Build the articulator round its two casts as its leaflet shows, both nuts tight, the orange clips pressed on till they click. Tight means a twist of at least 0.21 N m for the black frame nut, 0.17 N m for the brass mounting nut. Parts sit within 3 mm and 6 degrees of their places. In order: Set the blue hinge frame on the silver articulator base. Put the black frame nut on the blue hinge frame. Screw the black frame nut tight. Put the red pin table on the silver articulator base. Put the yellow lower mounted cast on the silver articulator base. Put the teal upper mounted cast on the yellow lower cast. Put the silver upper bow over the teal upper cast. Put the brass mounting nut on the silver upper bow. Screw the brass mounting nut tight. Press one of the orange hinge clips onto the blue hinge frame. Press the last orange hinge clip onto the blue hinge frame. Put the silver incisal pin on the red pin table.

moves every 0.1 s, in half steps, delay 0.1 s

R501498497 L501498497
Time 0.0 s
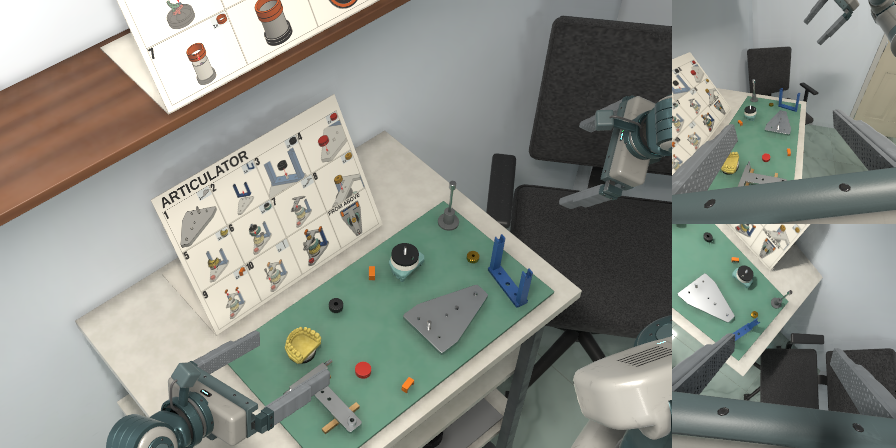C551 R590789518467582548531462587128e692764492 L476796432565533568576477439128e445834329

R499504503498496501500
R495512510496490501500
R491536511492482502500
R485564507489474504500
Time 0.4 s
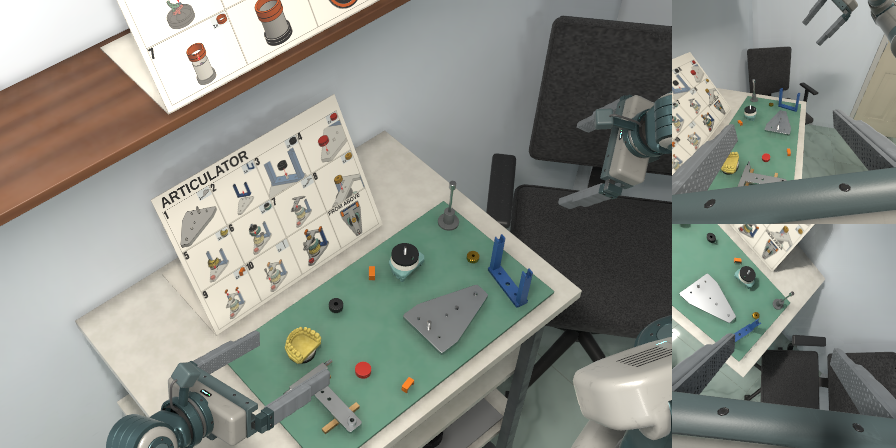C551 R589791520465583544526464589128e693766491 L476796432565533568576477439128e445834329

R482586501485466505500
R479596500480460504500
R478598505480458502500
R479600506480458502500
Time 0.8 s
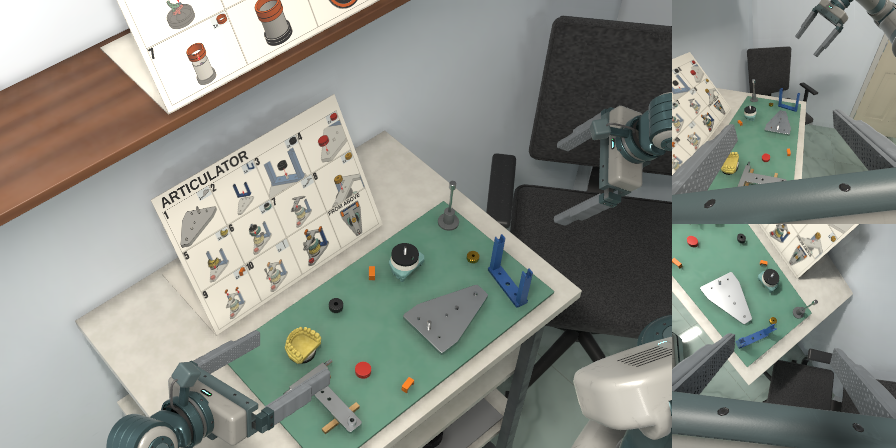C551 R586806521455586526507474596128e697770487 L476796432565533568576477439128e445834329

R480600508479458500500
R481600508481458500500
R482598510480458498500
R482598510480458496500
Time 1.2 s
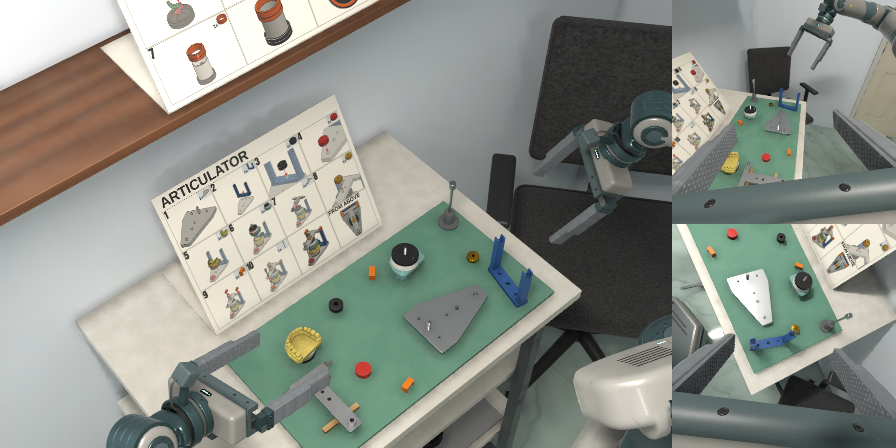C551 R582824523452588504482486597128e695773491 L476796432565533568576477439128e445834329

R484594509482460495500
R486588509484462495500
R489572505488468495500
R492552502490476495500
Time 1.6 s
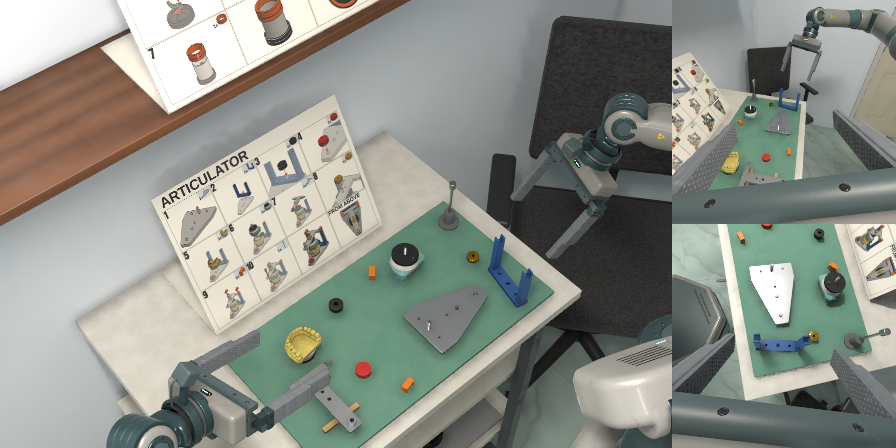C551 R580839525456588484460497592128e687777500 L476796433565533568576477439128e445834329

R496532501494486495500
hold
hold
hold
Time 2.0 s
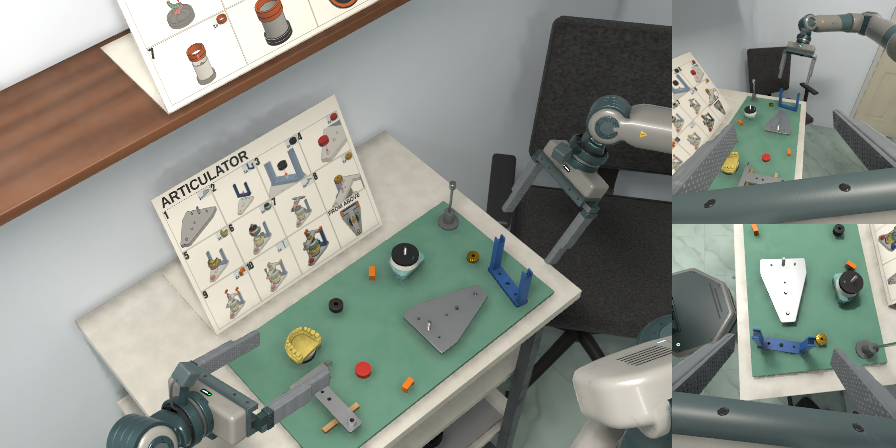C551 R579844525458588479455500589128e684779503 L476796432565533568576477439128e445834329

hold
hold
hold
R501496496
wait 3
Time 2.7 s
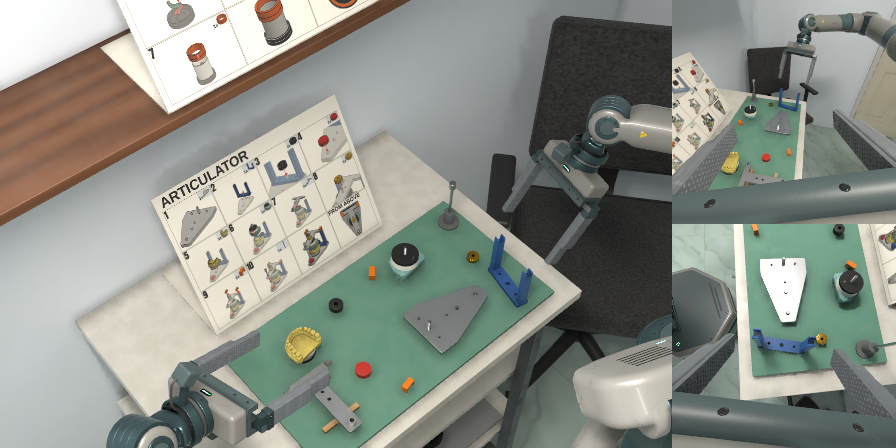C551 R579844525458588479455500589128e684779503 L476796432565533568576477439128e445834329

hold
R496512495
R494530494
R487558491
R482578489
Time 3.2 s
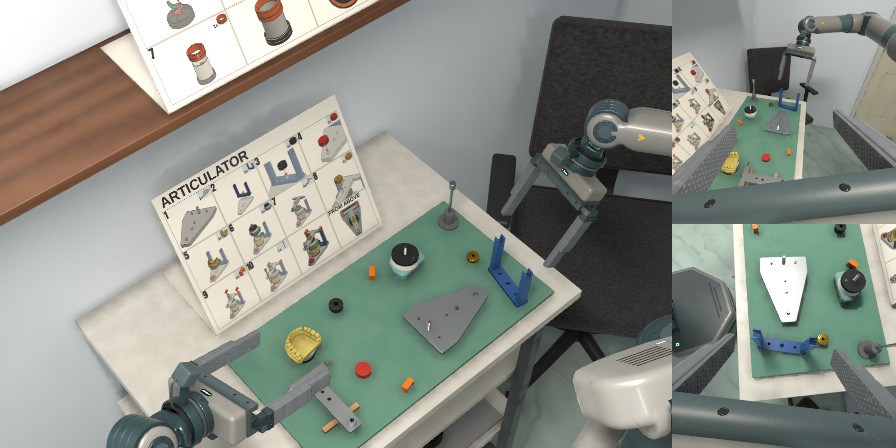C551 R578848525458588479455500589128e683779503 L476796432565533568576477439128e445834329

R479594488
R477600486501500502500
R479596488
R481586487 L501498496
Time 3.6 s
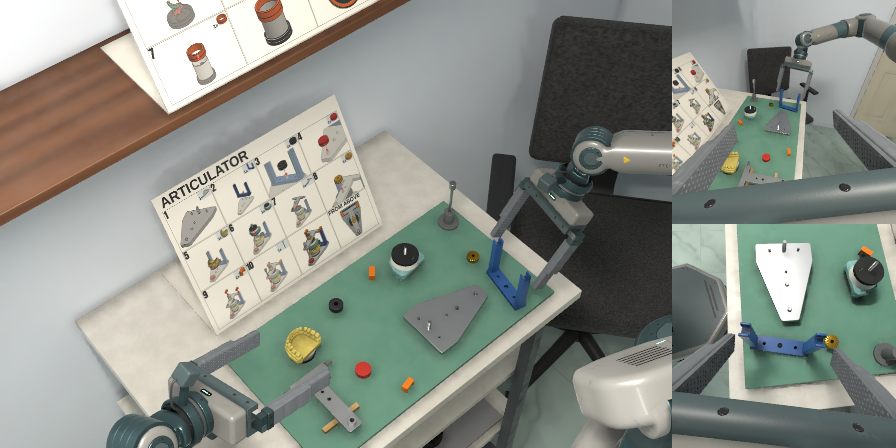C551 R574865523458588478454500589128e679783507 L476796432565533568576477439128e445834329

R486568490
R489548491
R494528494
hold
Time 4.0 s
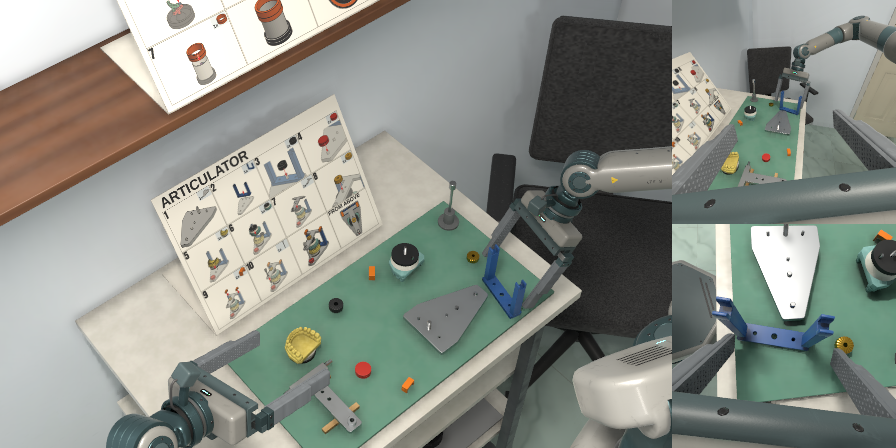C551 R572875522458588478454500589128e676785510 L476796432565533568576477439128e445834328

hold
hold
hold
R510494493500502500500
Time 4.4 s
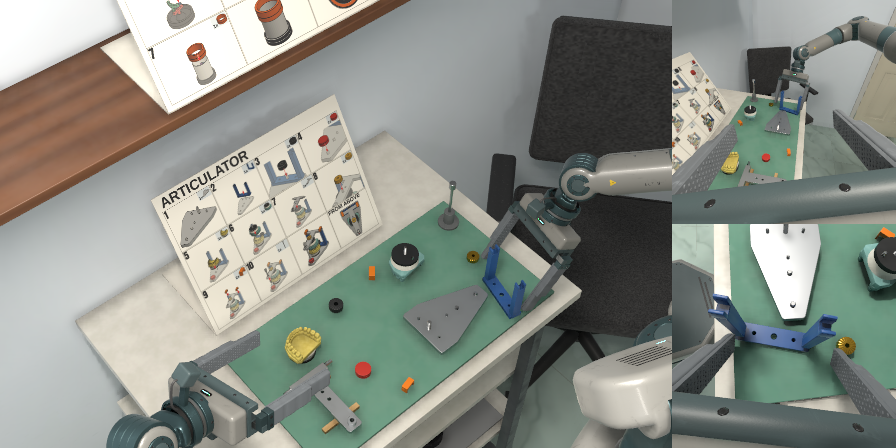C551 R572875522458588479455500589128e676786510 L476796432565533568576477439128e445834328

R519490488500504500500
R509492476
R487496466500504500500
R470502465500504500500
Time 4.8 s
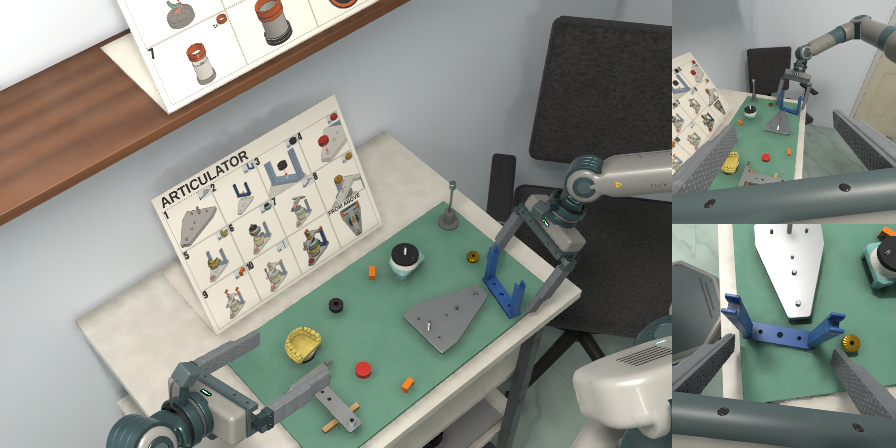C551 R573875519457588479456500590128e678784509 L476796432565533568576477439128e445834328

R466502473
R476500484
R487498491
hold
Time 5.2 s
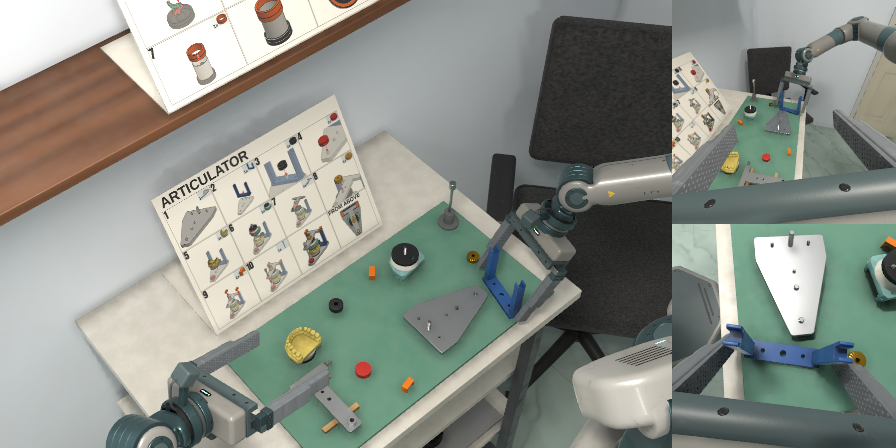C551 R569875516457588480457500591128e675786510 L476796432565533568576477439128e445834328

hold
hold
hold
R501498497500500500462
hold
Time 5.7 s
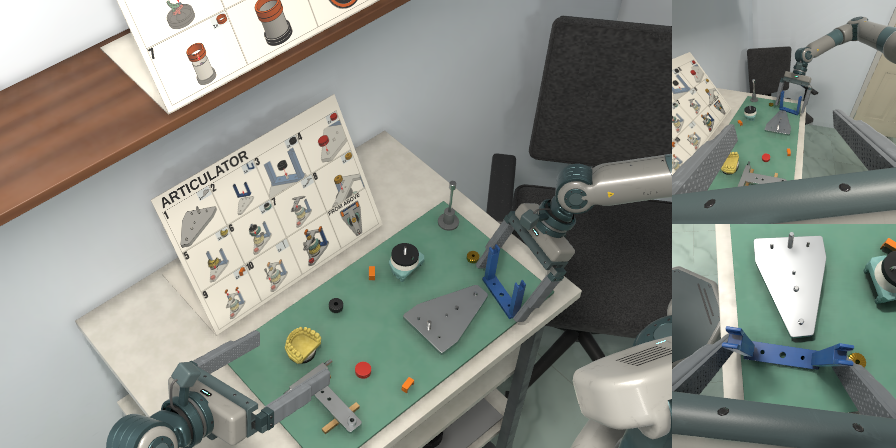C551 R568875516457588480457500591121e675786510 L476796432565533568576477439128e445834328

hold
hold
R501488497
R501474497
R494452494
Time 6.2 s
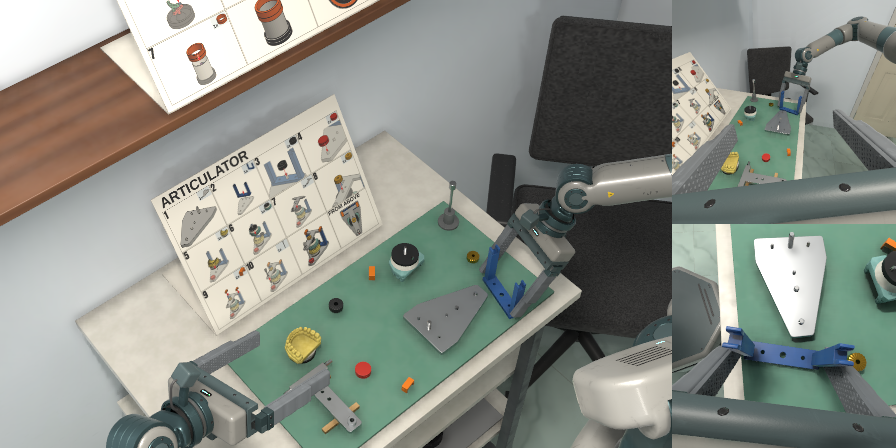C551 R569875516457588480458500591104e676786510 L476796432565533568576477439128e445834328

R484436488502496499500
R464432478500492500500
R440440462500488500500
R418454450500484500500
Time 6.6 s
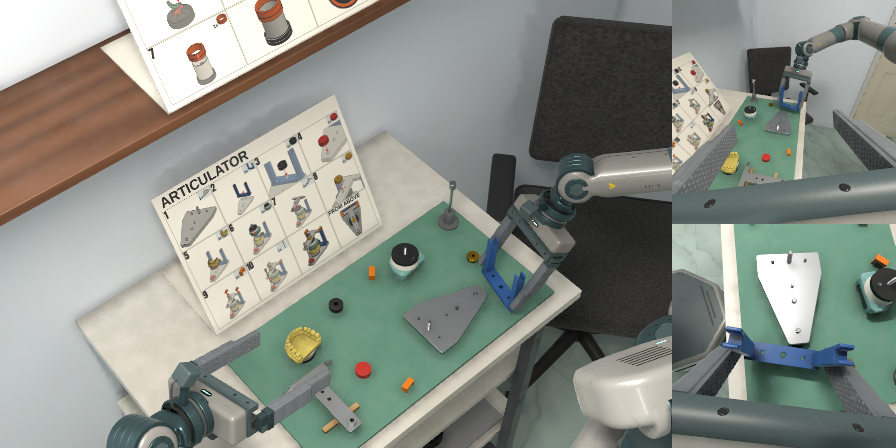C551 R565865514458588479455500589104e674786511 L476796432565533568576477439128e445834328

R403468442500480500500
R395476438500480500500e394556556
R392480435501480502500e384552552
R395484438501480502500e381544547
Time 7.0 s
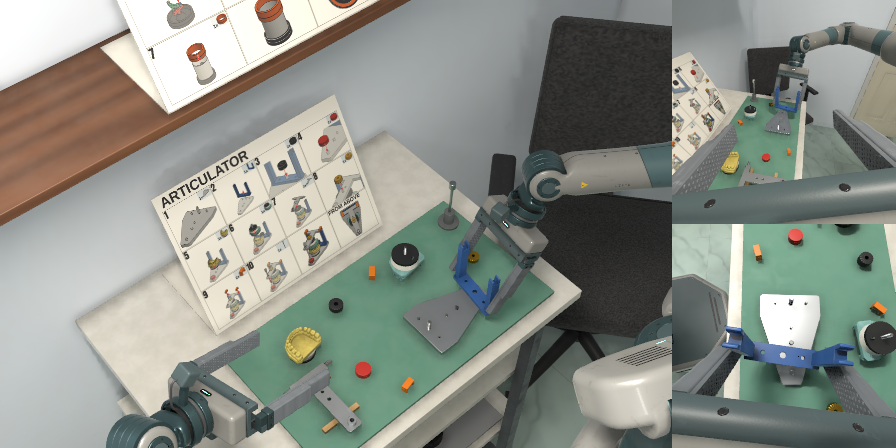C551 R549860505461589474446500584104e658795520 L476796432565533568576477439128e445834328

R405492442501480502500e387540539
R427504453501486502500
R455516470501492502500
R481520487
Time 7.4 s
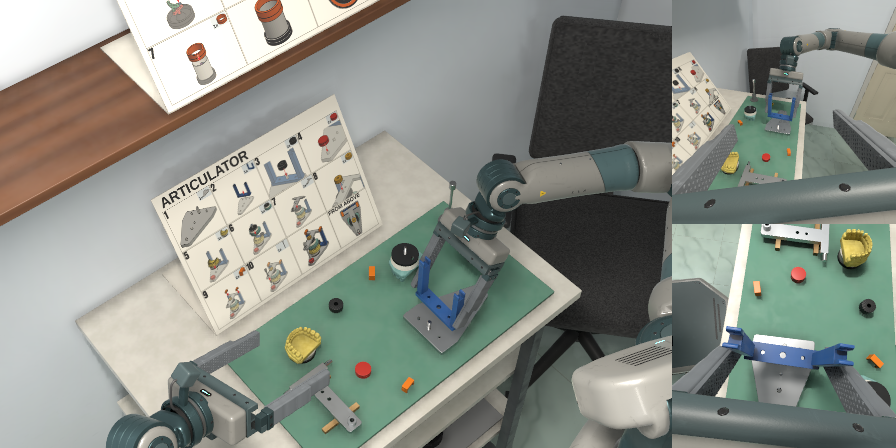C551 R534860496464588471437500578104e642801525 L476796432565533568576477439128e445834328

hold
R501504497
R501500497500500500500
hold
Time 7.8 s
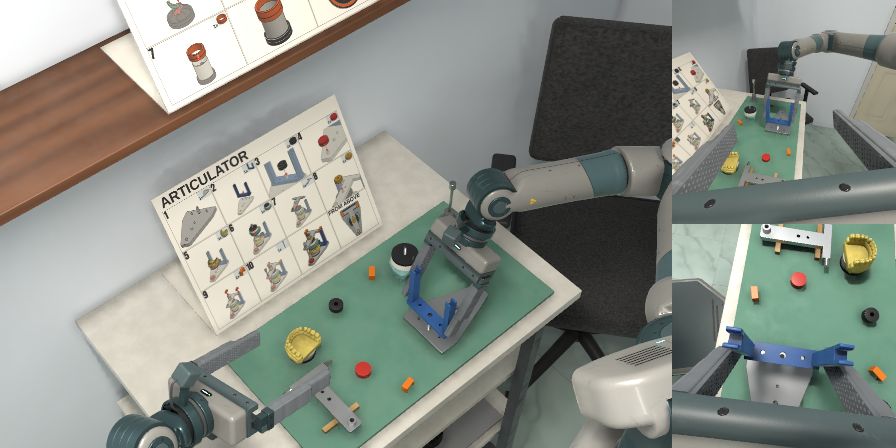C551 R532862495463588471437499578104e642802525 L476796432565533568576477439128e445834328

hold
R501504497500498500500
R501512497
R501516497
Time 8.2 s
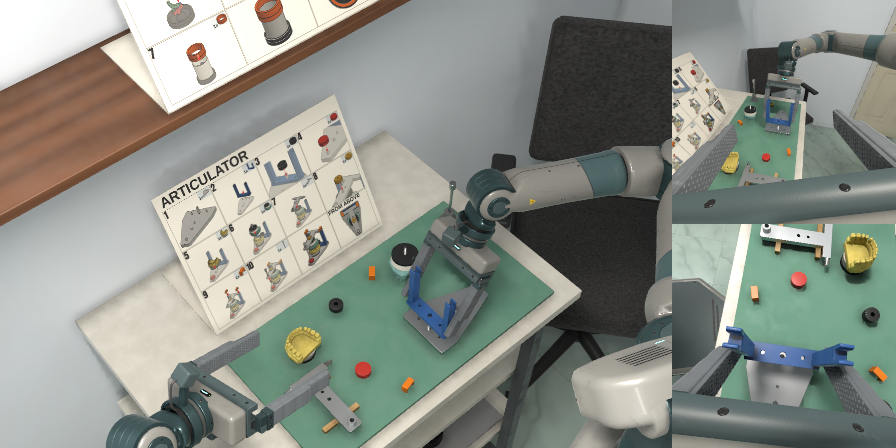C551 R532863495464588470436500577104e641802525 L476796432565533568576477439128e445834328

R499516498
R499514498
R501512497
hold
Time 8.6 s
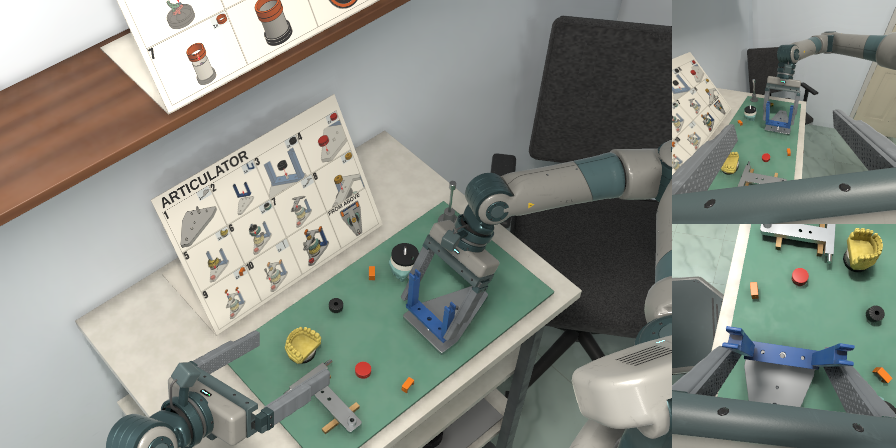C551 R532866495464588470436500577104e641803525 L476796432565533568576477439128e445834328

R501504497
hold
hold
hold
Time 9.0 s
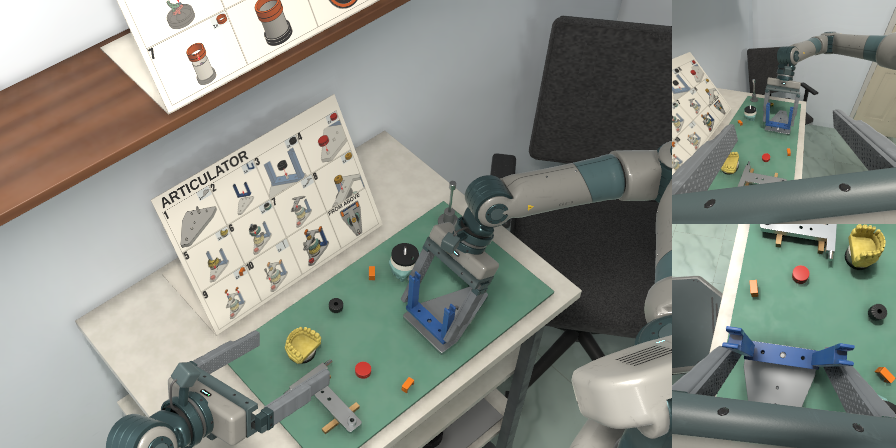C551 R532867495464588470436500577104e641804525 L476796432565533568576477439128e445834328

R501506497
R501514497
R501520497
R499518498
R499516498
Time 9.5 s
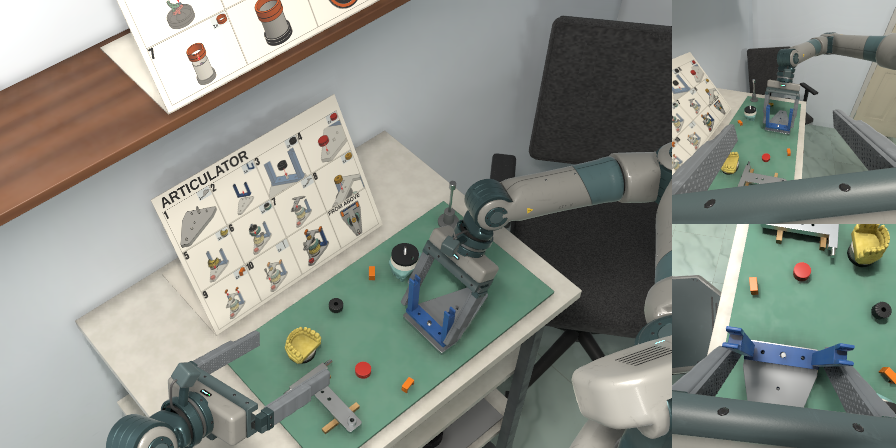C551 R532870495464588470436500577104e641805525 L476796432565533568576477439128e445834328

R501512497
R501508497500500500500
hold
hold
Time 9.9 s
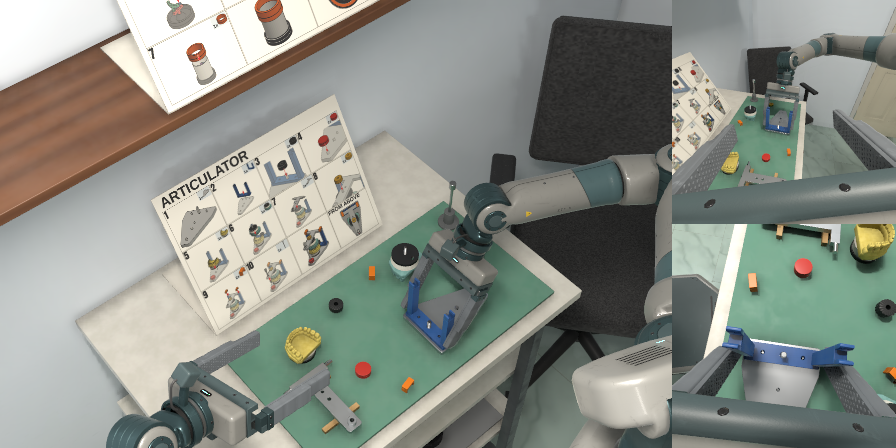C551 R532872495464588470436500577104e641805525 L476796432565533568576477439128e445834328

R501500497500500500516
hold
R499500498
hold
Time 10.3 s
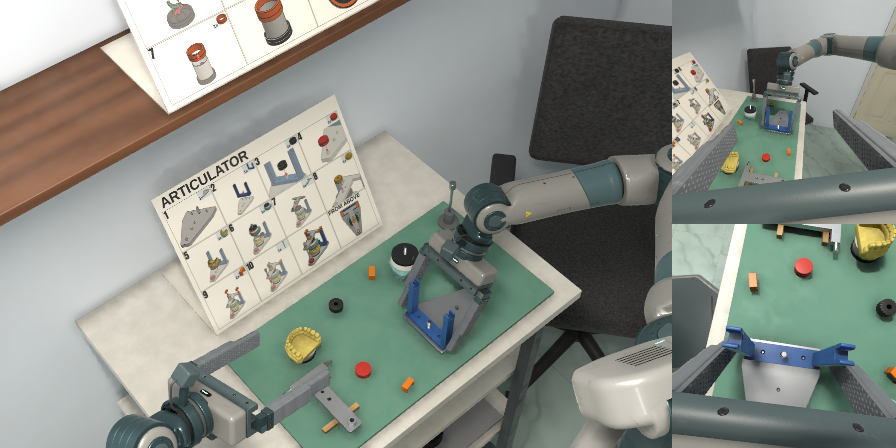C551 R532872495464588469436500577120e641806525 L476796432565533568576477439128e445834328

R501494497
R504480501
R510458505
R516428512
R522404516502500499503
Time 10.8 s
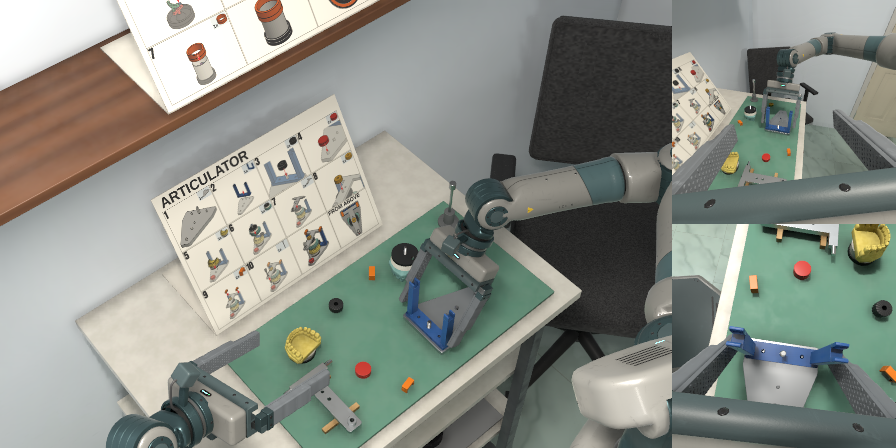C551 R533867496464588470436500577120e643803525 L476796432565533568576477439128e445834328

R523386520
R517380522503496497484
R489388526508490491500e451468517
R454406529514482485473e394478529
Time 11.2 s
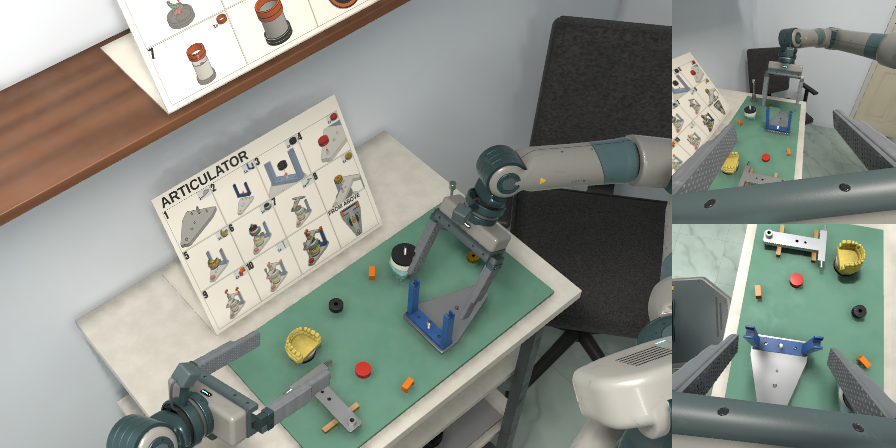C551 R536847500465589471435499576107e644797525 L476796432565533568576477439128e445834328

R416442528519474480500
R390474523524470476485
R374502520528468475500
R369512517530468476485
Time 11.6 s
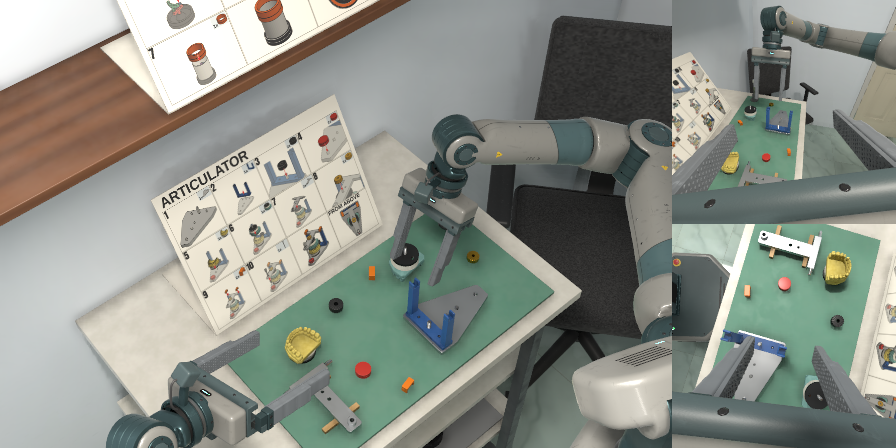C551 R520841505481596477423500564077e615796530 L475796432565533568576477439128e445834329

R369520517533470477500
R372526519531470480491
R384546519531472484500
R402566516527476487500
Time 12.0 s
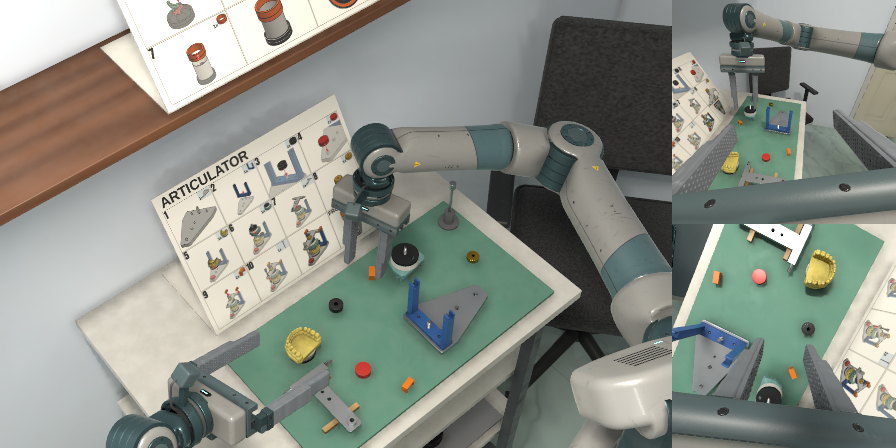C551 R498845508496600491413501550053e584795526 L476796432565533568576477439128e445834328

R436586511
R466596504511492496500
R489586504
R498568501503498501503
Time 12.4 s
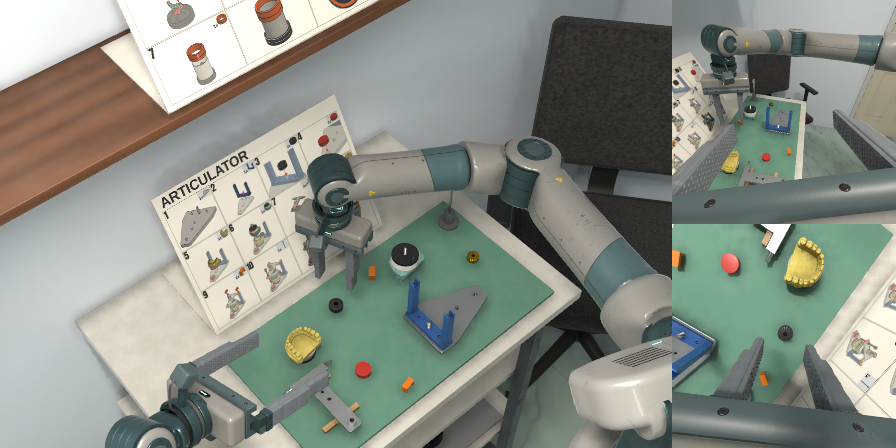C551 R490860510501600499410501544053e574800522 L475796432565533568576477439128e445834328

R500538500
R501518497501500502496
hold
hold
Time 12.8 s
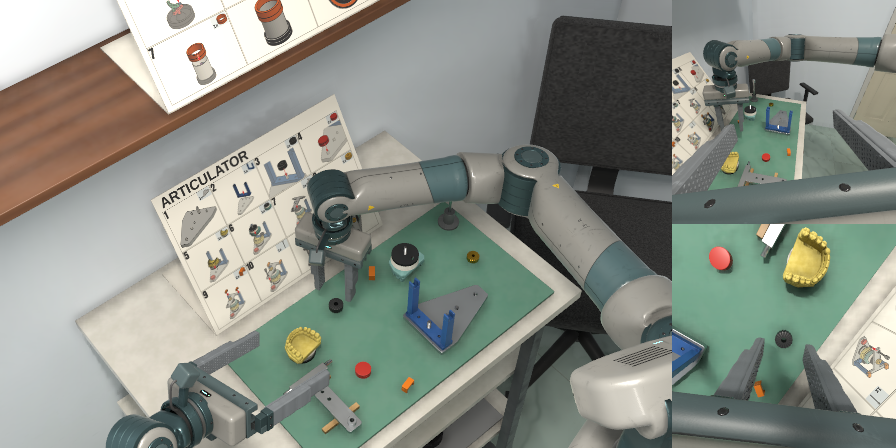C551 R490865510500600500410500544052e574802522 L476796432565533568576477439128e445834328

hold
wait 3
R502514499
R502530499
R502552499
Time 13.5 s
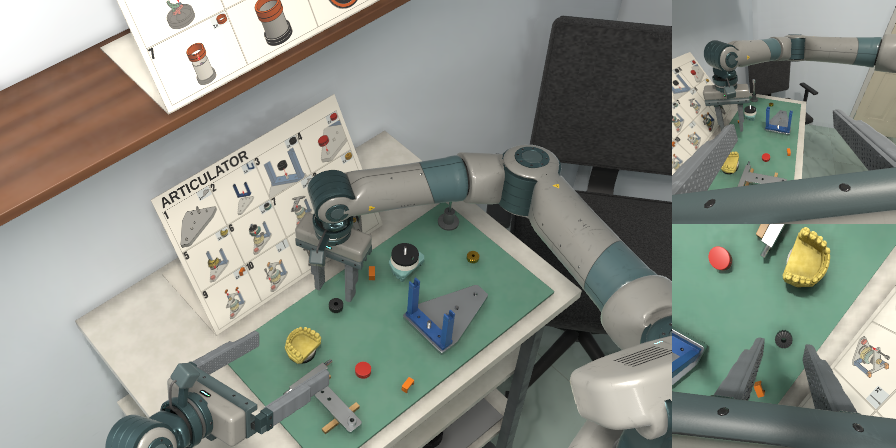C551 R490866510500600500410500544052e574804522 L476796432565533568576477439128e445834328

R502562499
R502560499
R502546499
R504528499
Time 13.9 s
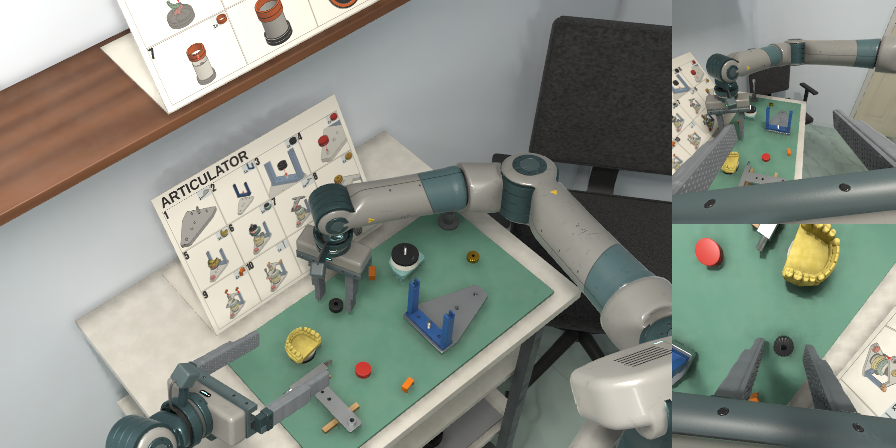C551 R490876510500600500410500544052e575809521 L476796432565533568576477439128e445834328

hold
hold
hold
hold
